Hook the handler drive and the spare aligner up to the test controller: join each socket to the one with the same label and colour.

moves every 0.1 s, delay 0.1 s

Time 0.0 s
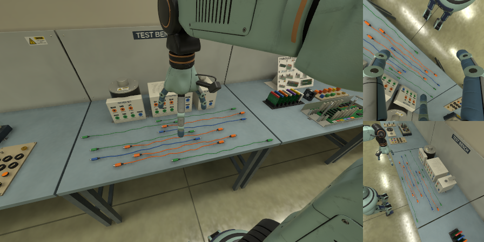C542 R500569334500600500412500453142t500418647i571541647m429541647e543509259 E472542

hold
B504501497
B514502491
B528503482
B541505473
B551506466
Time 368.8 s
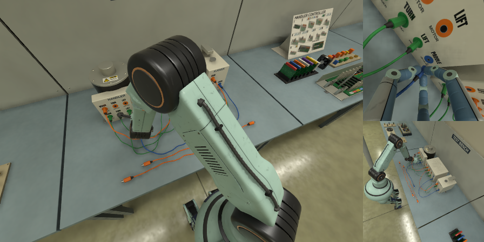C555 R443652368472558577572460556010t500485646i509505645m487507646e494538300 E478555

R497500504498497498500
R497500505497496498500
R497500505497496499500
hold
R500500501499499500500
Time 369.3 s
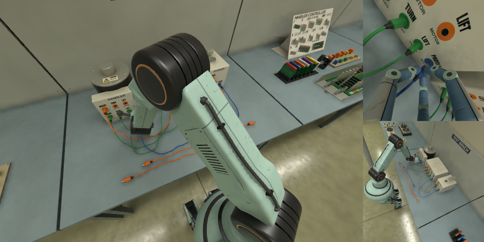C555 R441652370470561573568460561010t500485646i509505645m487507646e495538301 E478555

Rm504497498
hold
hold
hold
R499500501
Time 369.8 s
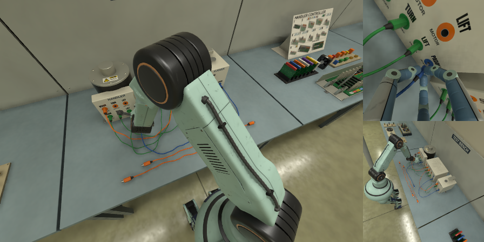C555 R441652370469562572568461562010t500485646i509505645m488507646e496537301 E478555

R499499502
R499499502
hold
R500501501
R501502502
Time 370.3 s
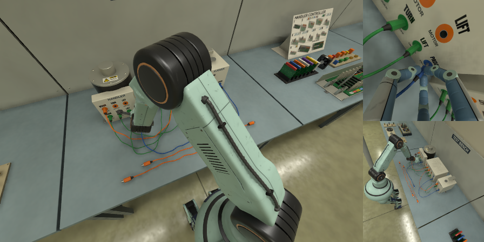C555 R441652371469562572568461562010t500485646i509505645m488507646e496538301 E478555

R501502502
R500501501
hold
R499500501
R499499502
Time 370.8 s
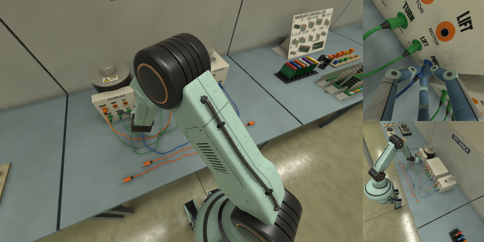C555 R441652372469562572568461562010t500485646i509505645m488508646e496538302 E478555

hold
hold
hold
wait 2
R499501501
Ri499500499m504496497
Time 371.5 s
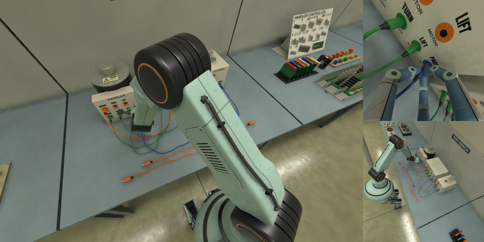C555 R441652372469562572568461562010t500485646i509505645m488507646e496538302 E478555

R499500502t500504498m505495497
Rt500505498i497499499m506495497
R499500503t500506498i498499499m506495497
R499500503
R499500503t500505498
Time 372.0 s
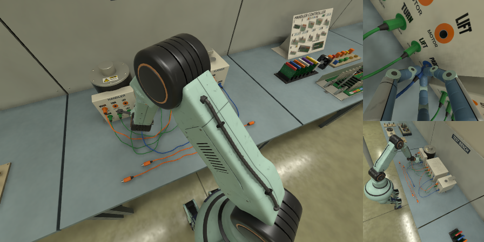C555 R441652373469562572568461562008t500486646i506504643m488507646e496538302 E478555

R499500503
R499500503
hold
R499500502
hold
hold
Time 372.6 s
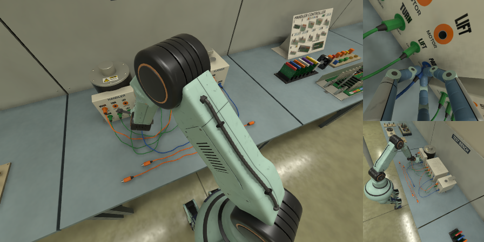C555 R440652373469562572567461562008t500486646i506504643m488507646e496539302 E478555

hold
R500500501
R500500500t500504499m504496498
R500501499t500501499m501499499
R501501497t500499500i501501500m499500500
R501501496t500497500i503502500m497501500
R501501495t500495500i505503501m495502500
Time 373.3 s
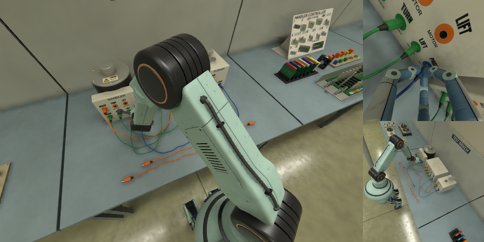C555 R441652372469562573568461562009t500485646i506504643m487509646e496538302 E478555

R501500496t500494500i508505502m494502500
R502500497501500500500t500496500i508504502
R501503498507501502500i507504502m498501500
R500505500513501505500
R500506500515500507500
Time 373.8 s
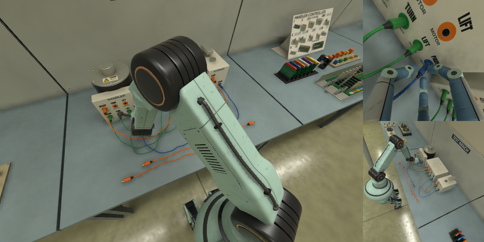C555 R441653371468553578569457558025t500479646i516510646m482511646e493541302 E478555

R500505500516500507500i502501501
R500505500516501507500
R499505500515501506500
R500503500510500504500
hold
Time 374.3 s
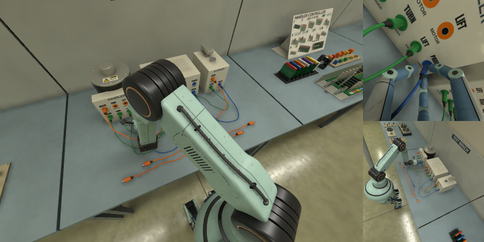C555 R441655371464529589575452546026t500479646i518511646m482511646e486552305 E478555

hold
hold
hold
R499500501t500505500i496498500m503498500
R499500502
Rt500505500i496497500m503498500
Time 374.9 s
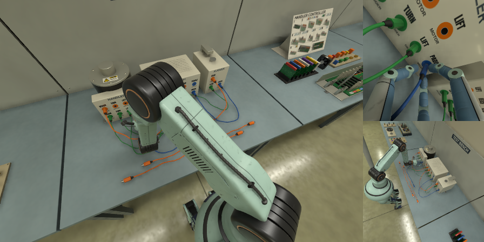C555 R441655372464528589575452546023t500481647i517510647m483510646e485554306 E478555

Rt500505500i496497500m504498500
Rt500505500i496497500m503498500
Rt500505500i496498500m504498500
Rt500499500i499500500m504498500
Rt500499499m504498500
